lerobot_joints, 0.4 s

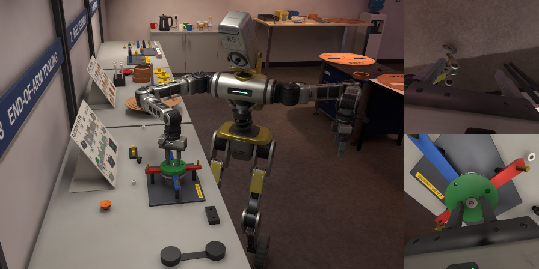R joints 81 43 -84 99 -96 91 48, 461 -185 109, 0 0 -100, 12 -99 0, 35. L joints 87 121 -77 128 -82 97 -74, 199 470 187, 0 0 -100, 99 15 0, 110. Torso joints 392. Base. Camera 1658 371 877, -85 -30 -43, -35 94 2
{"right_j1.pos": 81.4, "right_j2.pos": 43.1, "right_j3.pos": -83.7, "right_j4.pos": 98.5, "right_j5.pos": -96.1, "right_j6.pos": 91.0, "right_j7.pos": 48.3, "right_grip.pos": 32, "left_j1.pos": 86.8, "left_j2.pos": 121.2, "left_j3.pos": -77.0, "left_j4.pos": 128.0, "left_j5.pos": -82.4, "left_j6.pos": 96.9, "left_j7.pos": -74.2, "left_grip.pos": 100, "t1.pos": 391.6, "forward.pos": 0.0, "left.pos": 0.0, "turn_left.pos": 0.0}

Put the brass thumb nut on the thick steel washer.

{"right_j1.pos": 82.2, "right_j2.pos": 43.4, "right_j3.pos": -83.2, "right_j4.pos": 99.0, "right_j5.pos": -95.4, "right_j6.pos": 92.0, "right_j7.pos": 48.7, "right_grip.pos": 46, "left_j1.pos": 86.8, "left_j2.pos": 121.3, "left_j3.pos": -77.0, "left_j4.pos": 128.0, "left_j5.pos": -82.4, "left_j6.pos": 96.9, "left_j7.pos": -74.2, "left_grip.pos": 100, "t1.pos": 391.7, "forward.pos": -0.3, "left.pos": 0.0, "turn_left.pos": 0.0}
